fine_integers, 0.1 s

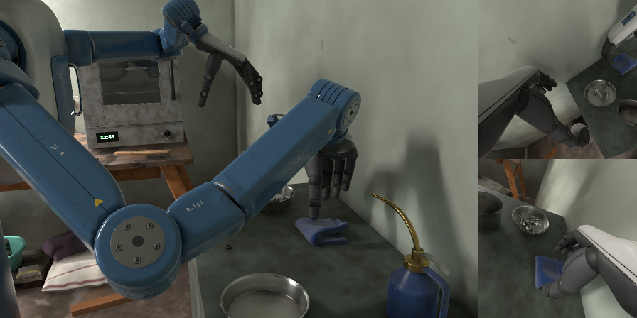R 745 -221 92, -5 -1 -100, 45 89 -3, 100, tips 21 5 177, 29 126 178, 6 127 178, -18 125 173, -40 133 153. L 601 114 286, 0 0 -100, -100 0 0, 136, tips 21 15 175, 30 -149 177, 6 -149 178, -18 -150 173, -40 -147 146. Camera 406 -1038 471, 18 94 -30, 98 -19 -2
74520,-22115,9213,-7215,-30140,367,10017,2144,497,17669,2937,12630,17808,613,12658,17782,-1755,12480,17284,-3974,13311,15269,60086,11391,28577,22205,-22211,-37,13630,2145,1550,17528,2990,-14855,17694,570,-14909,17789,-1774,-14980,17266,-3986,-14711,14581

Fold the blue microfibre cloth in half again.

74607,-21834,9086,-10422,-29088,576,8510,2145,1191,17679,2937,11958,17813,612,11978,17781,-1757,12107,17286,-3874,12510,15518,60093,11403,28568,22204,-22227,-19,13630,2146,1550,17528,2990,-14855,17694,570,-14909,17789,-1774,-14980,17266,-3985,-14711,14581
